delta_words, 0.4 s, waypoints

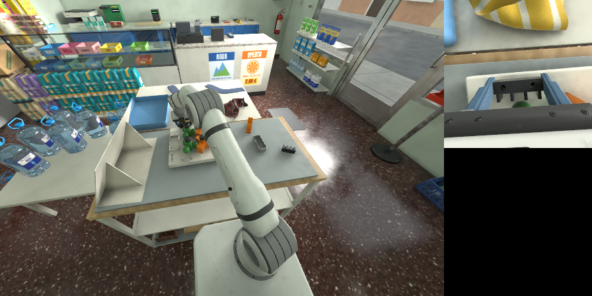R -239 602 745, -6 94 34, 98 -1 19, 72. Base. Camera 678, 0 74 67, 100 0 0

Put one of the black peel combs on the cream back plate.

R right 1 down 11 close 13 B500500500
